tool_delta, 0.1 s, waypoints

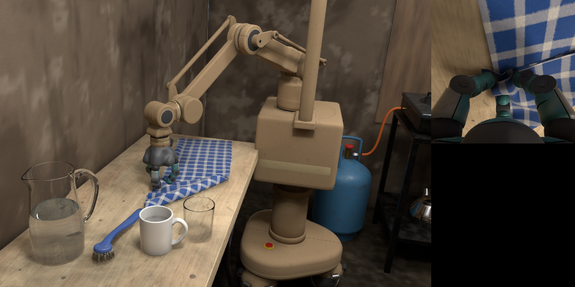R -154 569 1179, 1 100 0, 75 -1 -66, 30, tips 0 -25 120, 23 13 120, -22 13 119. Camera 592, 1 35 94, 100 -4 0

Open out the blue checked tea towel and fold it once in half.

R499502502500500500470t500515491i481489486m518490487
